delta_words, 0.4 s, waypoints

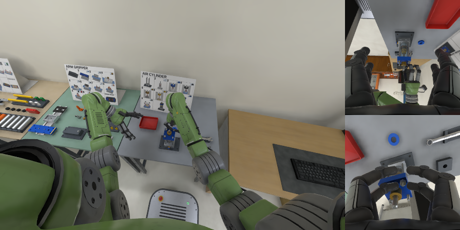R 16 690 396, 0 100 0, 91 0 -41, 14, tips 18 -15 130, 18 15 130, -18 16 130, -18 -16 131. L -216 639 378, 64 76 -10, 15 0 99, 126, tips 18 74 147, 18 -74 147, -18 -74 147, -18 74 147. Base. Camera 840, 0 81 59, 100 0 0

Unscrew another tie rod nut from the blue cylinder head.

R right 9 near 8 cw 39 close 1t500501500i500500500m500500500r500500500 B500500500
